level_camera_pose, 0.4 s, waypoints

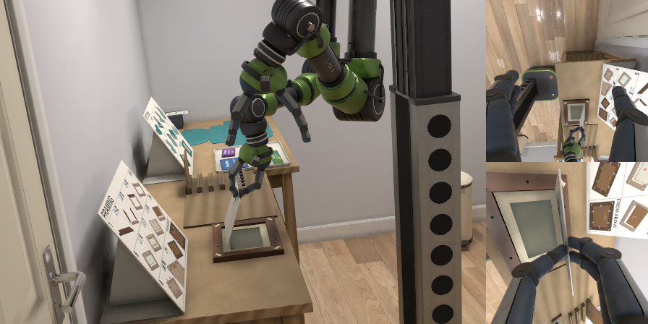R -71 553 1611, -50 87 -3, -86 -50 -5, 0, tips 0 -7 145, 12 7 146, -12 7 146. L 18 295 1175, -2 100 -2, -100 -2 8, 126, tips 0 75 145, 12 -74 147, -12 -74 147. Base. Camera 1502, -3 28 96, 99 11 0
R482638653450587497414450495000t500500500i500500500m500500500 L504574544498600498400498508126t500500500i500500500m500500500 B500500500

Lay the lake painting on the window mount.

R481639653450586494414450495000t500509496i500490496m500491496
